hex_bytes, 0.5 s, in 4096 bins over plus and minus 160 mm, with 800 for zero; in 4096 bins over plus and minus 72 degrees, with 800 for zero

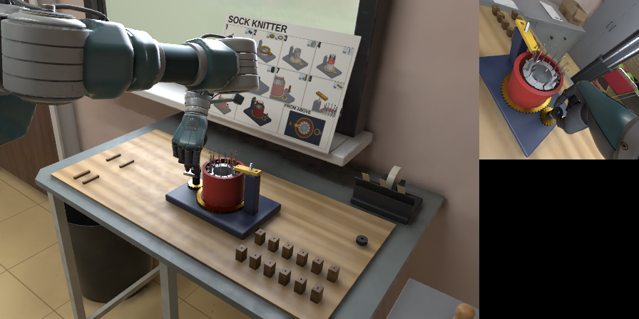R -90 552 951, 0 100 1, -19 1 -98, 5, tips 2 33 123, 21 61 125, 6 45 70, -10 42 62, -21 41 57. Base. Camera 636, 2 48 88, 100 -4 0

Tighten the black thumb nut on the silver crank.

7FF800800800800800EA47E672782B7D88D682A8008008008008008008008008007FD800802
